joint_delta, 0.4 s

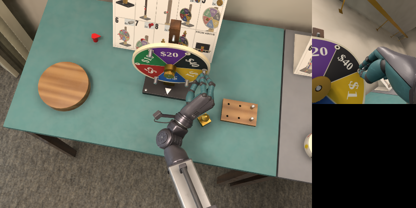R joints -13 72 132 57 68 -10, 794 8 241, 95 -29 -7, -16 -69 71, 2, tips 14 39 121, 23 54 121, 5 58 122, -8 29 65, -17 30 58. Torso joints 703. Base. Camera 422 194 1131, 32 -3 -95, -11 -99 0

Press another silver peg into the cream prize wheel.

R508502505494483504498t501513495i499496499m500491496r500500499l501500501 B500500500
